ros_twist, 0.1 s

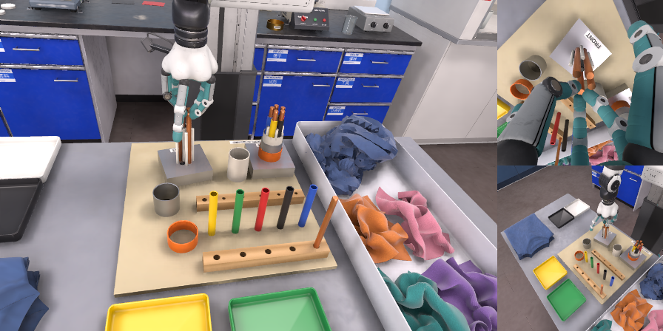R 386 -117 191, -3 -2 -100, 0 100 -2, 5, tips 0 -12 147, 89 -29 145, 7 8 146, -6 7 146, -89 -29 145. Camera 995 -156 548, -74 23 -63, 21 97 11

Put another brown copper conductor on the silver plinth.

twist: {linear: {x: -0.006, y: -0.004, z: -0.015}, angular: {x: 0.00, y: 0.00, z: 0.00}}
gripper: {position: 0.000}
thumb: {thumb_x: 0.000, thumb_y: 0.000, thumb_z: 0.000}
index: {index_x: 0.000, index_y: 0.000, index_z: 0.000}
middle: {middle_x: 0.000, middle_y: 0.000, middle_z: 0.000}
ring: {ring_x: -0.010, ring_y: 0.000, ring_z: 0.002}
little: {little_x: 0.000, little_y: 0.000, little_z: 0.000}
